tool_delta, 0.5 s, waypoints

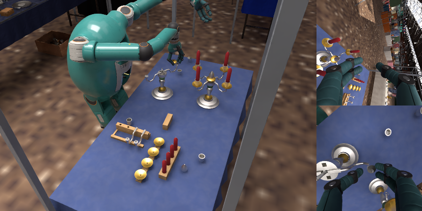R 99 919 1467, 10 99 5, 82 -12 56, 27, tips 0 -22 145, 12 21 146, -12 22 146. L 269 607 1427, 48 42 -77, 1 -88 -47, 30, tips 0 24 145, 12 -23 147, -12 -23 146. Base. Camera 1883, -1 66 75, 100 2 0

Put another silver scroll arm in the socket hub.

R500500494500500500510t500496500i500505501m500504500 L500500500500500500501t500500500i500500499m500500500 B500500500
